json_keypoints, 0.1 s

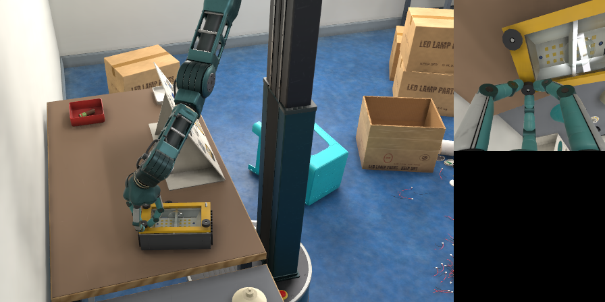R 423 345 94, 5 5 -100, -55 83 1, 19, tips 0 -21 153, 14 8 152, -14 8 151. Base. Camera 464 1443 1117, -20 -79 -58, -97 25 0
{"arm": {"points": [416.6, 339.3, 213.9, 433.6, 328.7, 94.0, 412.0, 361.2, 94.4], "thumb": [0.0, -20.6, 152.6], "index": [14.1, 8.2, 151.8], "middle": [-14.2, 8.2, 151.4]}, "base": [0.0, 0.0, 0.000]}

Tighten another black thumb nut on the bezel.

{"arm": {"points": [417.2, 336.7, 213.1, 433.2, 326.4, 93.0, 412.1, 359.0, 93.7], "thumb": [0.0, -21.7, 152.7], "index": [14.7, 8.2, 152.3], "middle": [-15.2, 8.2, 151.3]}, "base": [-0.1, 0.0, 0.000]}
